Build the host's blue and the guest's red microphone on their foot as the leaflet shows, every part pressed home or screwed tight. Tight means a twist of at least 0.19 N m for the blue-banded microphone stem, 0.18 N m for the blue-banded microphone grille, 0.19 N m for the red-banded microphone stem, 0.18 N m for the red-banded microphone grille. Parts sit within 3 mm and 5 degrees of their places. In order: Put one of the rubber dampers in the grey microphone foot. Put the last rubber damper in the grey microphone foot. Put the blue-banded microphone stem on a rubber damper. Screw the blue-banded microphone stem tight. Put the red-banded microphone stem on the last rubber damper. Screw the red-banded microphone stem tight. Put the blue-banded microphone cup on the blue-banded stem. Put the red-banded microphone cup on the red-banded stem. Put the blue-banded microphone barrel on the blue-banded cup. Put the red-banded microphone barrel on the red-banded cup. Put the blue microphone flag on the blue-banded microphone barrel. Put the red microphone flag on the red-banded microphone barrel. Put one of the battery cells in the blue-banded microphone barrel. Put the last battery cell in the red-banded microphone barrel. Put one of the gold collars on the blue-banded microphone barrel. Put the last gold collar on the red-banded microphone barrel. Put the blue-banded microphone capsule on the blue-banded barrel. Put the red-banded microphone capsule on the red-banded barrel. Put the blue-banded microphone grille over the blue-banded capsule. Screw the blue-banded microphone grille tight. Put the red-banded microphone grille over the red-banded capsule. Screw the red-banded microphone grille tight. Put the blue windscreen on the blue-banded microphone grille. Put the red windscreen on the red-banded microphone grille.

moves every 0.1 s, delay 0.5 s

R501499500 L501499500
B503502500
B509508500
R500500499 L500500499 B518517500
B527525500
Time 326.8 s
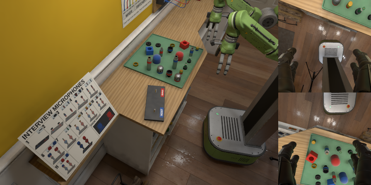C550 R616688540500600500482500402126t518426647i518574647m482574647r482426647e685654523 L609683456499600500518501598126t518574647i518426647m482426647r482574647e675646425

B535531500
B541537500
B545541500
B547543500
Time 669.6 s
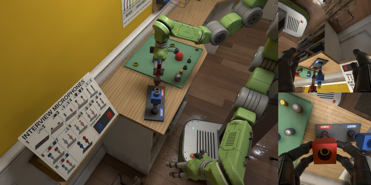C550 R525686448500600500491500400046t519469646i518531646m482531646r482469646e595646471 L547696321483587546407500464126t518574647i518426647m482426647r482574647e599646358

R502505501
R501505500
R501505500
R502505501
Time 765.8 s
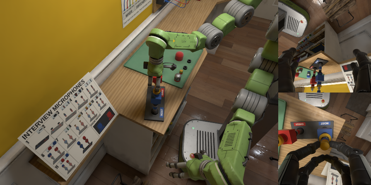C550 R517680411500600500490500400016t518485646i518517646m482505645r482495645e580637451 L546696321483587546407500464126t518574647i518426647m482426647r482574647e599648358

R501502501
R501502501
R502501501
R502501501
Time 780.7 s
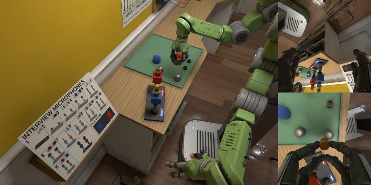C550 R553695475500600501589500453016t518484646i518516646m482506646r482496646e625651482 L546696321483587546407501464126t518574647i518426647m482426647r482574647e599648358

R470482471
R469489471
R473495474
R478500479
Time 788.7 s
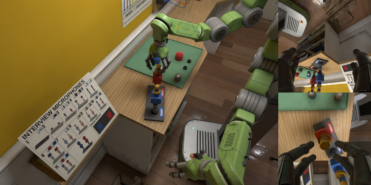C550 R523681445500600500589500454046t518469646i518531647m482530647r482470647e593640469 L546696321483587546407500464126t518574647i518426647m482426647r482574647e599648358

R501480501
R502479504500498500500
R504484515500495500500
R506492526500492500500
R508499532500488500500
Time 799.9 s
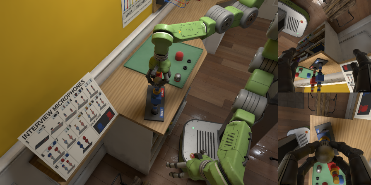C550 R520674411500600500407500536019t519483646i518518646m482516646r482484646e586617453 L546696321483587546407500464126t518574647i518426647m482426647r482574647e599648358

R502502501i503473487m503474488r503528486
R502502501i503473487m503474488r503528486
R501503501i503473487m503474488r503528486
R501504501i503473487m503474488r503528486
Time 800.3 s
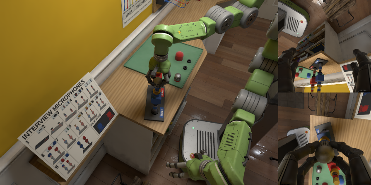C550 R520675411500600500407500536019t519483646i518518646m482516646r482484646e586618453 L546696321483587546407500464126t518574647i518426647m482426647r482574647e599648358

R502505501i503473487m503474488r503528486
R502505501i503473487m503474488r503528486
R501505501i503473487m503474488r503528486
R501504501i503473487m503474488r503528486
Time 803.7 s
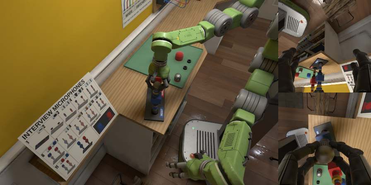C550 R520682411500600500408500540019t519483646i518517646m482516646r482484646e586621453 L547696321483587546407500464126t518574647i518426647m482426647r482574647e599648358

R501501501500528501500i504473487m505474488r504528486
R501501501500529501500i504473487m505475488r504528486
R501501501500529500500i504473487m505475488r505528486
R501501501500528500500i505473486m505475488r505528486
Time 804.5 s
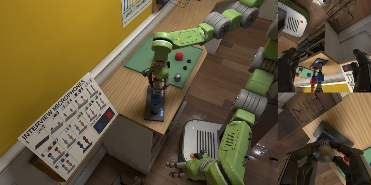C550 R520682411500600500458500591019t519483646i518518646m482516646r482484646e586625453 L547696321483587546407500464126t518574647i518426647m482426647r482574647e599648358

R501501501500529500500i505473487m505475488r505528486
R501501501500528500500i505473487m505475488r505528486
R501501501500528500500t498518491i505473487m505475488r505528486
R501501501500529500500i505473487m505475488r505528486
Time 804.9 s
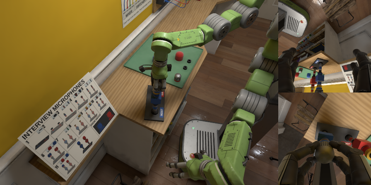C550 R521682411500600500497500600019t519483646i518517646m482516646r482484646e586627453 L546696321483587546407500464126t518574647i518426647m482426647r482574647e599648358

R501501501500529500500i505473487m505475488r505528486
R501501501500528500500i505473487m505475488r505528486
R501500501500528500500t498518492i505473487m505474488r505528486
R501501501500528500500i505473487m505474488r505528486
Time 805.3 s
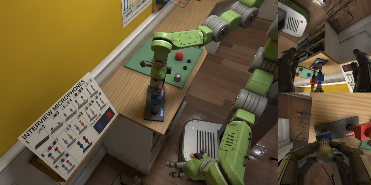C550 R521682411500600500538500592019t519483646i518517646m482516646r482484646e586629453 L546696321483587546407500464126t518574647i518426647m482426647r482574647e599648358

R501501501500528500500i505473487m505475488r505528486
R501501502500528500500i505473487m505474488r505528486
R501501501500529500500i505473487m505474488r505528486
R501501501500529500500i505473487m505474488r505528486
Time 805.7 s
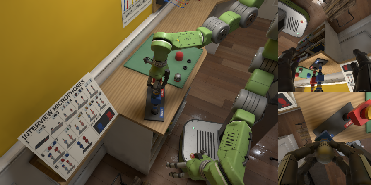C550 R521682411500600500573500569019t519483645i518517646m482516646r482484646e585630452 L546696321483587546407500464126t518574647i518426647m482426647r482574647e599648358

R501500501500528500500i505473487m505475488r505528486
R501501502500528500500i505473487m505475488r505528486
R502501501501528500500i505473487m505474488r505528486
R502501501501525500500i505473487m505474488r505528486
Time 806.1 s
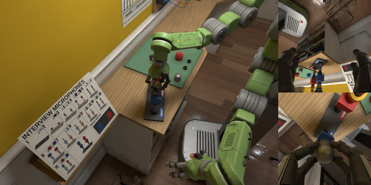C550 R521682411500600500595500533019t519483645i518517646m482516646r482484646e585632452 L547696321483587546407500464126t518574647i518426647m482426647r482574647e599648358

R501501501500521500500i505473487m505475488r505528486
R501501502500516500500i505473487m505475488r505528486
R502500502500512500500i505473487m505475488r505528486
R502500501500507500500i505473487m505474488r505528486
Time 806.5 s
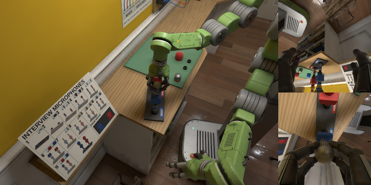C550 R521682411500600500600500491019t519483645i518517646m482516646r482484646e585634452 L546696321483587546407500464126t518574647i518426647m482426647r482574647e599648358

Ri505473487m505474488r505528486
Ri505473487m505475488r505528486
Ri505473487m505475488r505528486
Ri505473487m505475488r505528486
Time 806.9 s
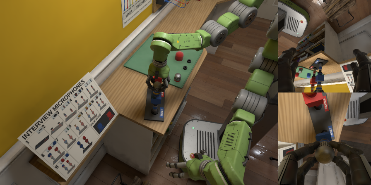C550 R521682411500600500594500467019t519483645i518517646m482516646r482484646e585635452 L546696321483587546407500464126t518574647i518426647m482426647r482574647e599648358

R501501501500504500500i505473487m505475488r505528486
R501501501500511500500i505473487m505475488r505528486
R502500502500520500500i505473487m505474488r505528486
R502501501500528500500i505473487m505474488r505528486
R501501501500535500500i505473487m505475488r505528486
R502501501500539500500i505473487m505475488r505528486
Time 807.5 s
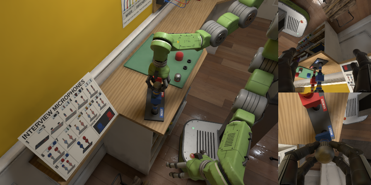C550 R521682411500600500593500464019t519483645i518517646m482516646r482484646e585635452 L546696321483587546407500464126t518574647i518426647m482426647r482574647e599648358

R502500502500542500500i505473487m505475488r505528486
R502501501500544500500i505473487m505475488r505528486
R501501501500545500500i505473487m505474488r505528486
R502500501500545500500i505473487m506474488r505528486
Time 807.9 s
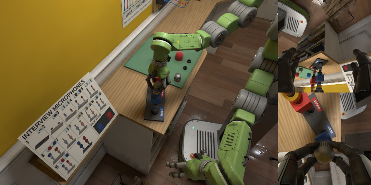C550 R521682411500600500576500435019t519483645i518517646m482516646r482484646e585636452 L546696321483587546407500464126t518574647i518426647m482426647r482574647e599648358

R502500501500545500500i505473487m506475488r505528486
R501501501500544500500i505473487m506474488r505528486
R501501501500544500500i505473487m506474488r505528486
R502500501500544500500i505473487m506475488r505528486
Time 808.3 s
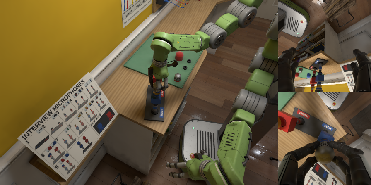C550 R521682411500600500523500403019t519483645i518517646m482516646r482484646e584638452 L546696321483587546407500464126t518574647i518426647m482426647r482574647e599648358

R502500501500543500500i505473487m506475488r505528486
R501501501500541500500i505473487m506474488r505528486
R501501501500535500500i505473487m506474488r506528486
R502500501499529500500i505473487m506475488r506528486
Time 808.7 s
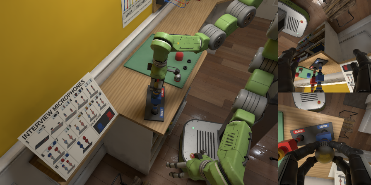C550 R521682410500600500459500409019t519483645i518517646m482516646r482484646e584639452 L546696321483587546407500464126t518574647i518426647m482426647r482574647e599648358

R502500501499522500500i506473487m506475488r506528486
R501500501500515500500i506473487m506474488r506528486
R501500500500508500500i506473487m506474488r506528486
Ri506473487m506475488r506528486
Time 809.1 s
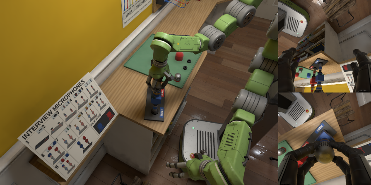C550 R521683410500600500413500450019t519483645i518517646m482516646r482484646e584640451 L546696321483587546407500464126t518574647i518426647m482426647r482574647e599648358

Ri506473487m506475488r506528486
Ri506473487m506475488r506528486
R501499501500500500500t499516493i503477489m503478490r503524489
Rt499507498i502490497m502490497r502511497
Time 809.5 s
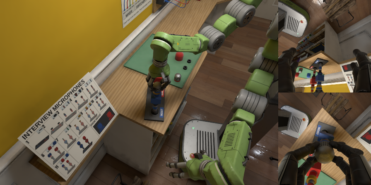C550 R520683411500600500403500478019t519483645i518517646m482516646r482484646e584641451 L546696321483587546407500464126t518574647i518426647m482426647r482574647e599648358

Rt500499500i500500501m500500501r500500501
Rt500499500i500501500m500501500r500499500
Rt500499499i500501499m500502499r500499499
Rt500498499i500502499m500502499r500499499
Rt499496500i500504500m500505500r500496500
Rt499490501i500509500m500511500r500489500
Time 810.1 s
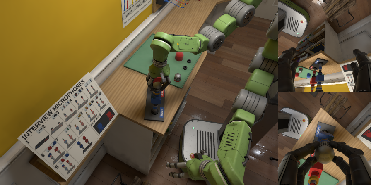C550 R520682411500600500402500479022t519481646i518519646m482517647r482482647e584641451 L546696321483587546407500464126t518574647i518426647m482426647r482574647e599648358

Rt499489501i500509500r500488499
Rt500494501i500506501m500506500r500492500
Rt500500501r500498500
R502500501500492500500
R502500501500482500500i500499500
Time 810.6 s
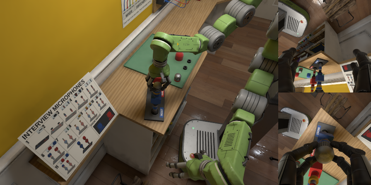C550 R520683411500600500402500479029t519478645i518522646m482521646r482479647e584641451 L546696321483587546407500464126t518574647i518426647m482426647r482574647e599648358

R501500501500470500500
R501499501500459500500
R502499501500453500500
R501499501500452500500
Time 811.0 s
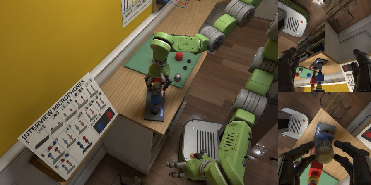C550 R520682411500600500403500478043t518470647i518530647m482529646r482470646e584641451 L546696321483587546407500464126t518574647i518426647m482426647r482574647e599648358

R501499501500452500500
R502499501500452500500
R502499501500452500500
R501499501500451500500
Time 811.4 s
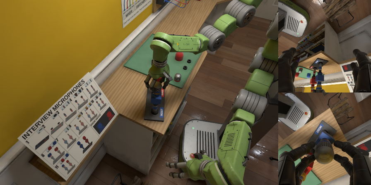C550 R521683410500600500425500434042t518471647i518529647m482529646r482471646e584640451 L546696321483587546407500464126t518574647i518426647m482426647r482574647e599648358

R501499501500451500500
R501499501500452500500
R502499501500452500500
R502499501500452500500
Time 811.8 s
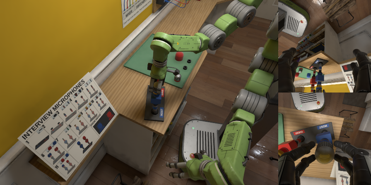C550 R521683411500600500488500401042t518471647i518529647m482529646r482471646e584639452 L546696321483587546407500464126t518574647i518426647m482426647r482574647e599648358

R502499500500452500500
R501499500500452500500
R501499501500452500500
R502499502500452500500
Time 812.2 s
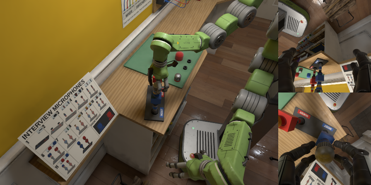C550 R521683411500600500557500418042t518471647i518529647m482529646r482471646e585637452 L546696321483587546407500464126t518574647i518426647m482426647r482574647e599648358

R502499502499451500500
R501499501499451500500
R501499501500452501500
R501499501500452501500
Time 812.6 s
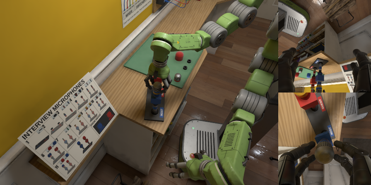C550 R521683411500600501597500476042t518471647i518529647m482529646r482471646e585635452 L546696321483587546407500464126t518574647i518426647m482426647r482574647e599648358

R501499501500452500500
R501499501500452500500
R502499501500452500500
R502499501500451500500
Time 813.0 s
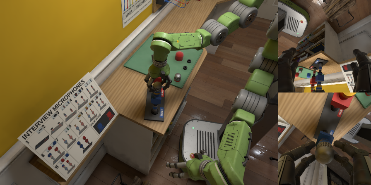C550 R521683412500600500589500546042t518471647i518529647m482529646r482471646e585632452 L546696321483587546407500464126t518574647i518426647m482426647r482574647e599648358

R502499501500451500500
R501499501500452500500
R501499500499452500500
R501499501499452500500
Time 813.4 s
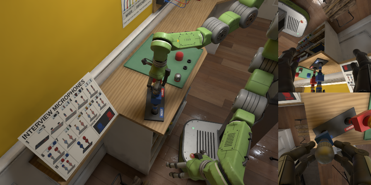C550 R520682412500600500536500593042t518471647i518529647m482529646r482471646e586630453 L546696321483587546407500464126t518574647i518426647m482426647r482574647e599648358

R501499501500452500500
R501499501500452500500
R501499501500459500500
R502499501500468500500e500488500 Le499501499
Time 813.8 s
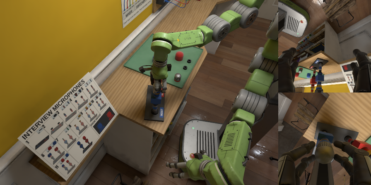C550 R520682411500600500465500594042t518471647i518529647m482529646r482471646e586627453 L546696321483587546407500464126t518574647i518426647m482426647r482574647e599648358

R502499501500481500500
hold
hold
hold
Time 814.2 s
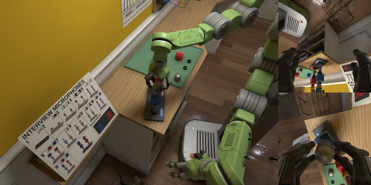C550 R520682411500600500412500548042t518471647i518529647m482529646r482471646e586624453 L546696321483587546407500464126t518574647i518426647m482426647r482574647e599648358

hold
Rt500503499i500498500m500499500r500501500
Rt500506499i500495500m500496500r500504500
Rt500506500i500495500
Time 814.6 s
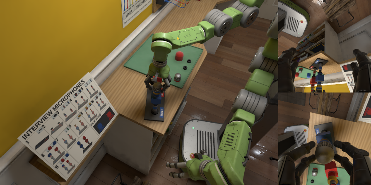C550 R520682411500600500404500527042t518471647i518529647m482529646r482471646e586621453 L546696321483587546407500464126t518574647i518426647m482426647r482574647e599648358

Rt500504500i500495500m500496500r500504500
Rt500504500i500495500m500496500r500504500
Rt500505500i500495500m500496500r500504500
Ri500495500m500496500r500504500
Rt500499500i500495500m500496500r500504500
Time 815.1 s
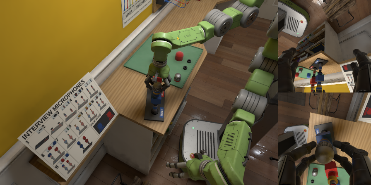C550 R520682411500600500404500527033t518476646i518525647m482526646r482473646e586621453 L546696321483587546407500464126t518574647i518426647m482426647r482574647e599648358

Ri500499500m500496501r500504501
Rm500496500r500504500
Rt500505499i500495498m500497499r500504499
Rt500512496i500483494m500486494r500515494
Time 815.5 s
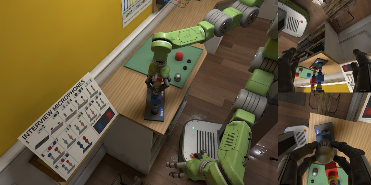C550 R520682411500600500404500527024t518480647i518520647m482522646r482478646e586621453 L546696321483587546407500464126t518574647i518426647m482426647r482574647e599648358

Rt500516494i500477490m500480491r500521491
Ri500478491
Rm500482493
hold
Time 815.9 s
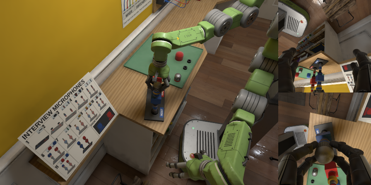C550 R520682411500600500404500527024t518479647i518519647m482520647r482480647e586621453 L546696321483587546407500464126t518574647i518426647m482426647r482574647e599648358

Rt500514495i500479491m500482493r500520492
R502498501i500478490m500481492r500521491
R502497501i500477490
Rm500480492r500522491
Rt499516493i500474488m500477490r500524489
Rt499518492i500471486m500475488r500527487
hold
R502497501499502501500
R502498501500507501500
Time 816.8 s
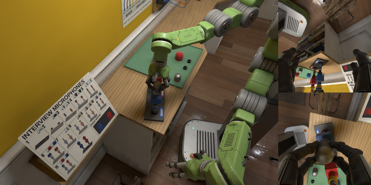C550 R520683411500600500404500527018t519483646i518517646m482517645r482482646e586621453 L546696321483587546407501464126t518574647i518426647m482426647r482574647e599648358

R502499501500514500500
R502500501500523500500
R502501501500530500500
R502502501500536500500
R502502501500540500500
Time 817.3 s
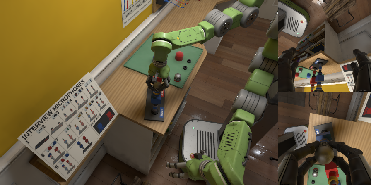C550 R520683411500600500405500531018t519483646i518517646m482517645r482482646e586622453 L546696321483587546407501464126t518574647i518426647m482426647r482574647e599648358

R502502501500542500500
R502502501500542500500
R502502501500542500500
R502502501500542500500
